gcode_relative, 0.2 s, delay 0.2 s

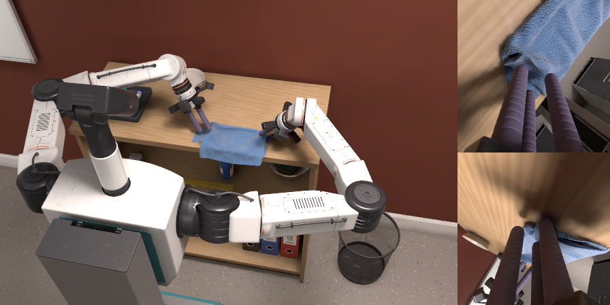R 608 -266 406, 29 54 -79, -37 -69 -61, 24. L 589 -50 417, -21 -46 -87, -45 -74 50, 27. Camera -610 -492 1731, 63 19 -75, 23 -97 -6

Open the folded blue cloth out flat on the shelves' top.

T1 G91 G1 X0.0 Y0.0 Z0.0 A0.0 B0.0 C0.0 S24.5
T2 G91 G1 X2.4 Y-0.3 Z-4.3 A0.0 B0.1 C0.7 S30.4
